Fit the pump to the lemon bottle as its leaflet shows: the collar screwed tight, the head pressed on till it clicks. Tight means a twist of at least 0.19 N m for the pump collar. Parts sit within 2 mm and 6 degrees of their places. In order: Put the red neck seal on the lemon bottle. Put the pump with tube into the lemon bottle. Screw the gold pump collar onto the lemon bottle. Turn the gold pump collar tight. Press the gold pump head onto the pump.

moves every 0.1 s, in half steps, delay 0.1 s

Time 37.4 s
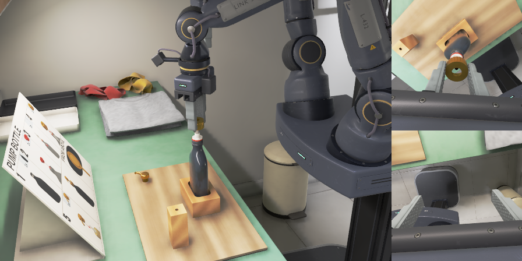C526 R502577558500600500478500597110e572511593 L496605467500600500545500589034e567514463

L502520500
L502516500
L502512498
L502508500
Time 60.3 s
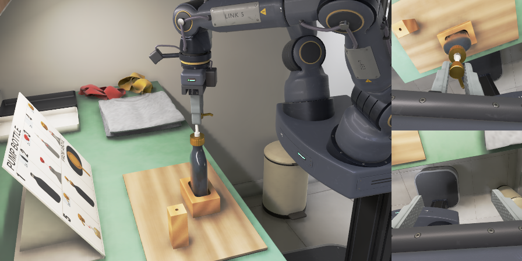C526 R502577558500600500478500597110e572511593 L497601466500600500516500599022e562529426

L498514502
hold
hold
hold
L504506500
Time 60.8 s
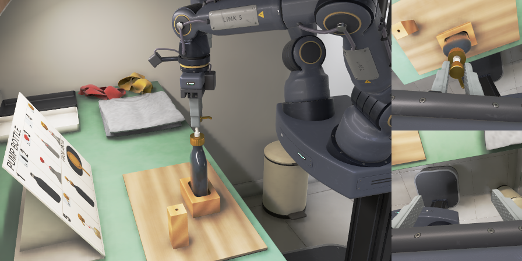C526 R502577558500600500478500597110e572511593 L496602467500600500516500599022e561530426

L504514500
L504518500
L506518500
L506516500
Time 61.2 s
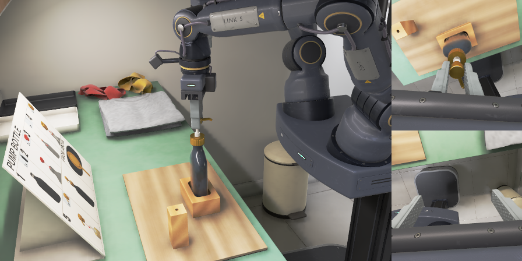C526 R502577558500600500478500597110e572511593 L496604467500600500516500599022e561530425

hold
L502504500
L502498500
L502490500
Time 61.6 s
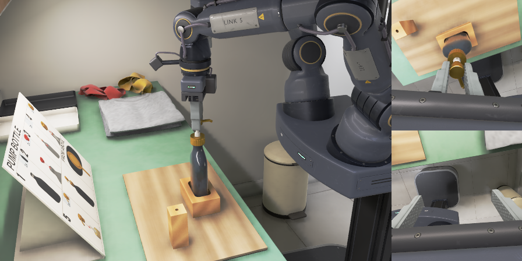C526 R502577558500600500478500597110e572511593 L496604467500600500516500599022e561530425

L502484500
hold
hold
hold
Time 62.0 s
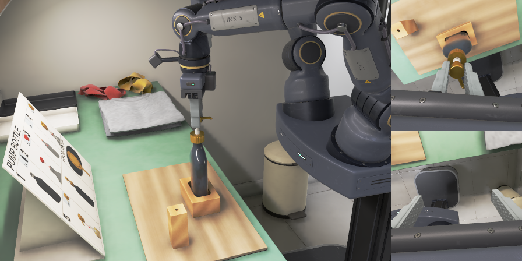C526 R502577558500600500478500597110e572511593 L496603467500600500516500599022e561530426

L502504500
L502508500500502500520
L502506500
hold
hold
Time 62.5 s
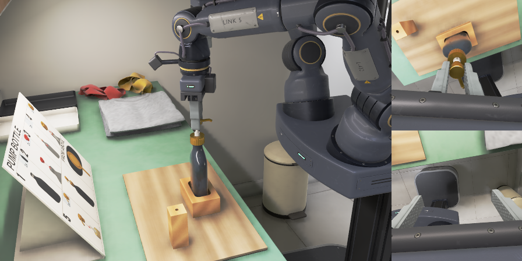C526 R502577558500600500478500597110e572511593 L496604467500600500517500599023e561530425

hold
hold
L502498500
L502486500
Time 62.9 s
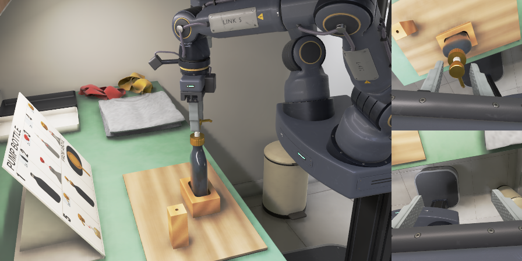C526 R502577558500600500478500597110e572511593 L496604467500600500517500599042e561530425

L502470500
L502448500
L504432500
L504422500
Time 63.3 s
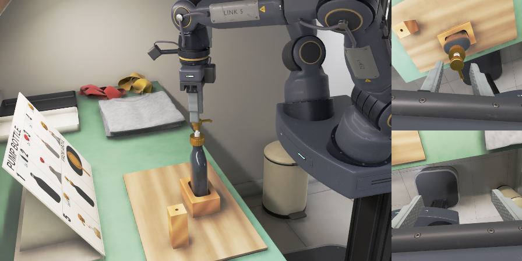C526 R502577558500600500478500597110e572511593 L496595466500600500517500599042e563528427

L502424500
L502442500
L502460500
L502480500
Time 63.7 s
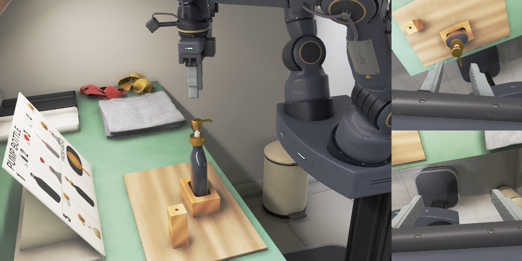C526 R502577558500600500478500597110e572511593 L496582467500600500517500599042e565526429

hold
hold
hold
hold
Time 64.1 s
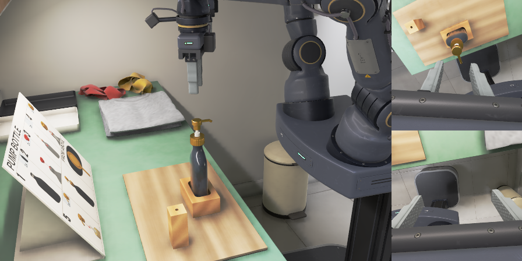C526 R502577558500600500478500597110e572511593 L496581467500600500517500599042e565526429

hold
hold
hold
hold
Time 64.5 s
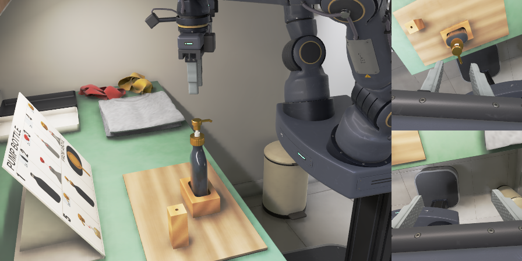C526 R502577558500600500478500597110e572511593 L496581467500600500517500599042e565526429

hold
hold
hold
hold
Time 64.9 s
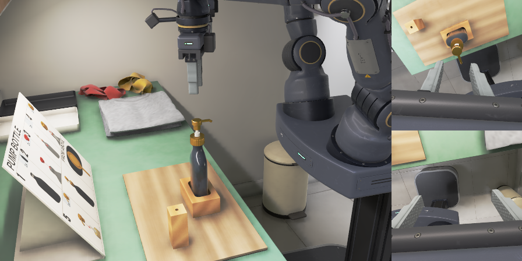C526 R502577558500600500478500597110e572511593 L496581467500600500517500599042e565526429

done
